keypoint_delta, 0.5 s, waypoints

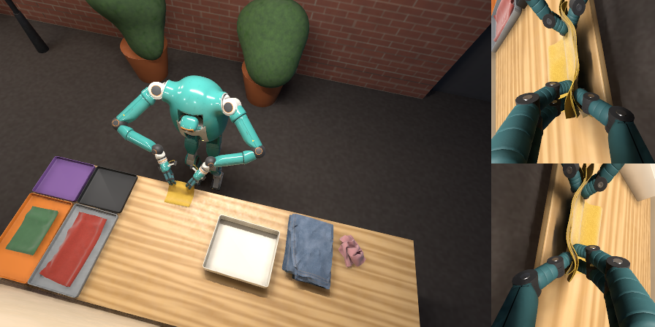R -388 1620 742, 37 69 -62, 0 -67 -75, 0, tips 0 -9 147, 12 6 147, -12 7 147. L -279 1619 716, -60 69 -39, 32 67 67, 0, tips 0 10 147, 12 -7 148, -12 -6 147. Base. Camera 2483, 5 87 48, 100 -5 0

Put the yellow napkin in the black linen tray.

R490434448500507511500509510t500515493i500488495m500489495 L485429450505507510505509508t500471482i500523488m500522488 B500500500
